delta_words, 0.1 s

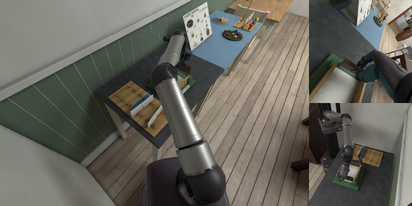R 184 599 769, -1 99 -12, 64 10 77, 7, tips 15 33 124, 23 55 125, 6 55 125, -10 42 56, -22 42 51. Camera 730, 0 81 58, 100 0 0

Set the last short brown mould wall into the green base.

R left 1 down 4 away 1 tipaway 0 close 7t501517495i498490496m500491495r500499501l500500500
